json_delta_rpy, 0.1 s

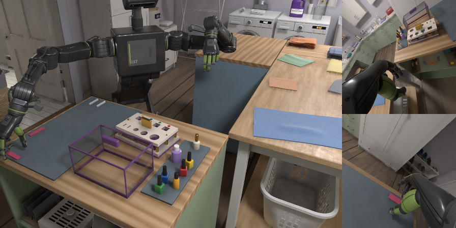R 576 -640 47, 0 0 -100, 63 -77 0, 48, tips 15 6 127, 20 91 128, 5 46 101, -10 40 66, -21 39 59. L 400 249 204, 1 0 -100, -91 42 -1, 32, tips 15 -23 124, 24 -70 125, 7 -70 125, -10 -41 66, -21 -39 60. Base. Camera 1575 -387 698, -81 31 -50, 35 94 1

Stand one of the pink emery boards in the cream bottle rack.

{"right": {"grip": 0.74, "thumb": {"thumb_x": -0.2, "thumb_y": -1.6, "thumb_z": -0.3}, "index": {"index_x": -0.8, "index_y": 1.7, "index_z": -0.5}, "middle": {"middle_x": 0.5, "middle_y": -1.0, "middle_z": -2.3}}, "left": {"grip": 0.34}}
